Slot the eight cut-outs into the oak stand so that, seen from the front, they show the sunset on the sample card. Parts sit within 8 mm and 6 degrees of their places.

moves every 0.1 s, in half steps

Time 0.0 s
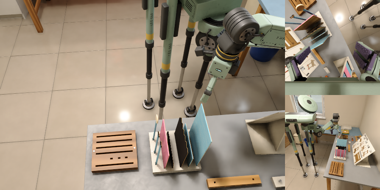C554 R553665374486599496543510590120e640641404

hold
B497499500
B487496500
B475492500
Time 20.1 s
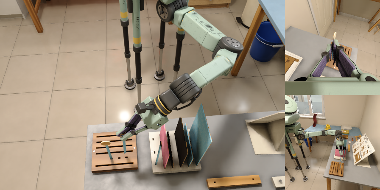C554 R483682340425560473463495593003e580676425

R472512486500540500500
R477514486500538500500
R481512491500534500500
R490512496498520501500
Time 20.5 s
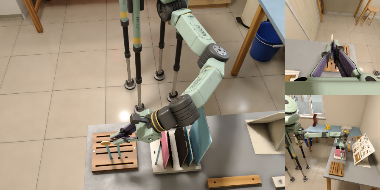C554 R478684337420559495490495599003e565677417

R496510500
R500510500
hold
hold
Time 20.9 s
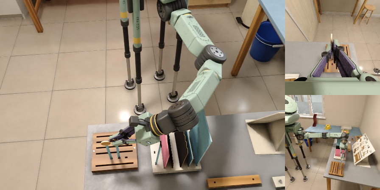C554 R478686337419559497493495600003e564677417

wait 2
R502502499
R502506499
R502510499
R500512500
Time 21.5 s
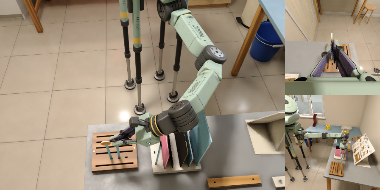C554 R478687337419559497492495600003e564678417

R498512501
R496512502501500497500
R496514500500502496500
R496512500500502496500
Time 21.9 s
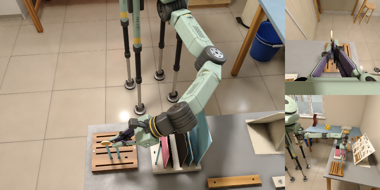C554 R477690337420560497493495600003e564679417

R497510499500500496500
R498510501
R498506501501500497500
hold
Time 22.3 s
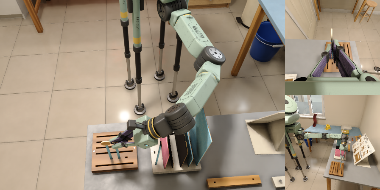C554 R477692337421562497493495600003e563679417

R500500500
hold
R500500500500500500514
R500500500500500500509
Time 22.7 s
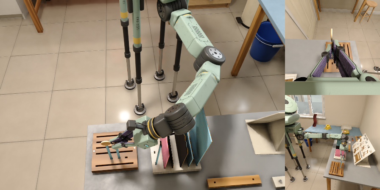C554 R477692337421562497493495600005e563679416

hold
hold
R502498499
R511492500
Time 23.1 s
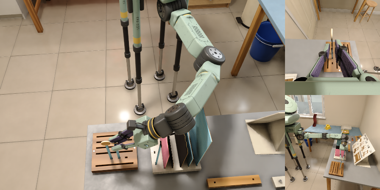C554 R477691337422562498493495600015e563679416

R522482500500496500500
R535474501500484500500
R542470502500470500500
R544470508499462503500
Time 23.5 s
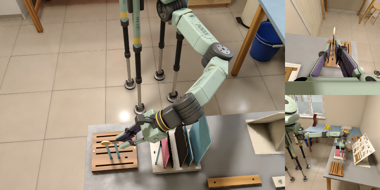C554 R484686337423562486478495597015e571677420

R541472511499462503500
R537474511501462502500
R535476511500460500500
R531482513500460500500
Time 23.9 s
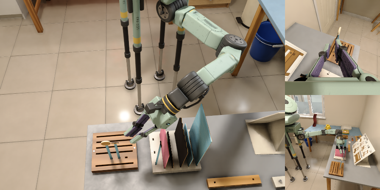C554 R492681340430561464451496587015e586674428

R531482513498460501500
R530488514501460502500
R530490516501460502500e534464536
R532490515500460500500e530462535
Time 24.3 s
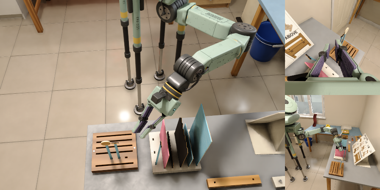C554 R498678343443560445428495569015e595666437

R532490515498460501500e522454532
R531492513498460501500e518448532
R533494512501460502500
R534494510501460502500
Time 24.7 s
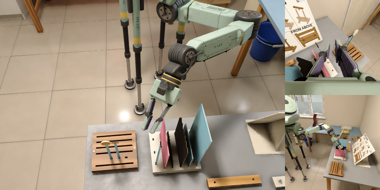C554 R505677345460560430412495546015e599657443

R531498507500460500500
R529500503500458500500
R523504499500458500500
R519508494500460500500
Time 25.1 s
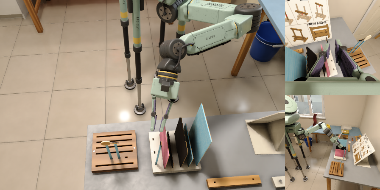C554 R511677346482559421402495518015e597650444

R516514487500460500500
R510520478499462498500
R505528470499466498500
R500530463500480500500
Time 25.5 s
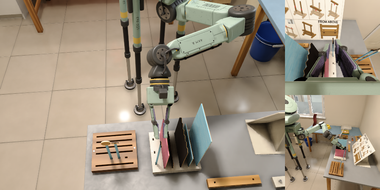C554 R513682341503559419400495493015e590647438

R501530461
R504524468
R502518480
hold
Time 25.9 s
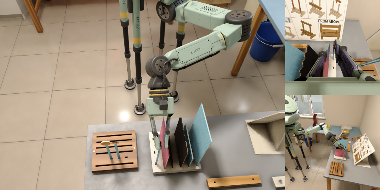C554 R513686335503559420400495492015e587650434

R498502496
hold
hold
R496500500500500500485
R492500501
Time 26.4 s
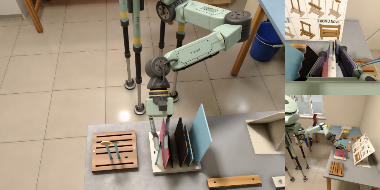C554 R513686334503559419400495492012e586650434

R494500500
hold
hold
hold
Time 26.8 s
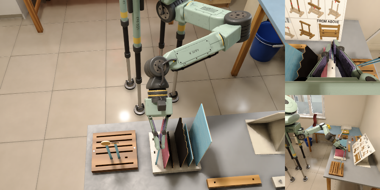C554 R512686334503559419400495492003e586650433

hold
R500488500
R497476499
R500460500
R500450500498502501500
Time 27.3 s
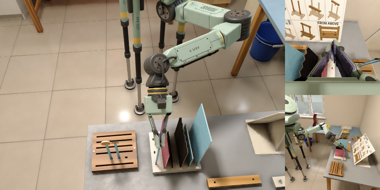C554 R512682334503559419400495492003e585648433

R496452500498514501500
R489464500500528500500
R485476500500536500500
R481482501500540500500
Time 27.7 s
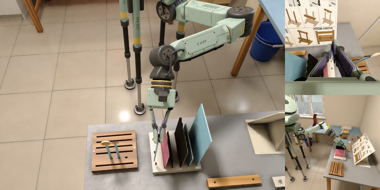C554 R510674334490559420400495509003e589648437

R477490501498542501500
R477494501498540501500
R474498500500540500500
R472500501500540500500
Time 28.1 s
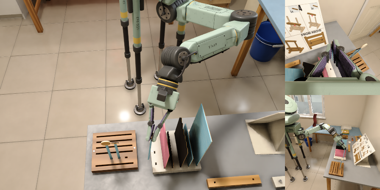C554 R505672335468559426407496537003e593653438

R471504503500542500500
R469504504500542500500
R469506504500540500500
R468508502500540500500
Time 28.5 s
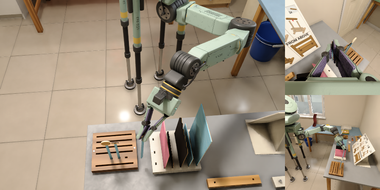C554 R499673335448559438422496562003e592661435

R470510502500540500500
R470510502501542502500
R471510503498540501500
R471510503498540501500
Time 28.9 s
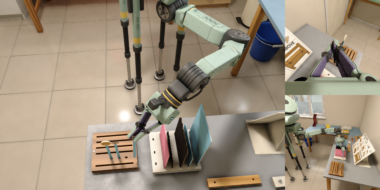C554 R493675336431558457444495582003e587670429

R471510503500540500500
R473512503500540500500
R476512504500540500500
R480514504500540500500
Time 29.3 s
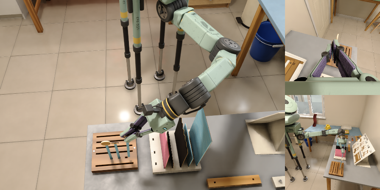C554 R487677337422558478470495595003e577675423

R482512503500538500500
R486512502499534498500
R492512501499520498500
R497512503500508500500
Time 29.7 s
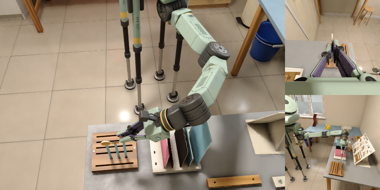C554 R484679337419558496491495600003e567674418

R501510502
hold
R501502497
hold
